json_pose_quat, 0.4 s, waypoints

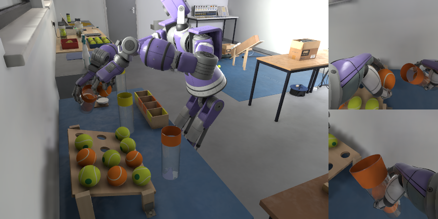R 643 102 188, -2 16 -99, 99 16 0, 68, tips 16 4 124, 23 87 125, 6 87 125, -10 43 56. L 580 261 295, 10 -40 -91, -92 -38 6, 58, tips 15 -9 124, 24 -82 126, 6 -82 125, -10 -43 55. Base. Camera 699 1194 668, -35 -81 -46, -92 39 0
{"right": {"position": [0.643, 0.102, 0.188], "rotation": [0.060, -0.647, -0.758, -0.052], "gripper": 0.068, "thumb": [0.016, 0.004, 0.124], "index": [0.023, 0.087, 0.125], "middle": [0.006, 0.087, 0.125], "ring": [-0.010, 0.043, 0.056]}, "left": {"position": [0.580, 0.261, 0.295], "rotation": [0.142, 0.814, -0.540, 0.158], "gripper": 0.058, "thumb": [0.015, -0.009, 0.124], "index": [0.024, -0.082, 0.126], "middle": [0.006, -0.082, 0.125], "ring": [-0.010, -0.043, 0.055]}, "base": [0.000, 0.000, 0.000]}

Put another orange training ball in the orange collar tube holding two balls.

{"right": {"gripper": 0.053, "thumb": [0.018, 0.037, 0.120], "index": [0.022, 0.071, 0.124], "middle": [0.005, 0.072, 0.122]}, "left": {"position": [0.619, 0.209, 0.292], "rotation": [0.152, 0.754, -0.611, 0.187], "gripper": 0.042, "thumb": [0.015, -0.022, 0.124], "index": [0.023, -0.076, 0.125], "middle": [0.006, -0.075, 0.124], "ring": [-0.010, -0.043, 0.056]}}
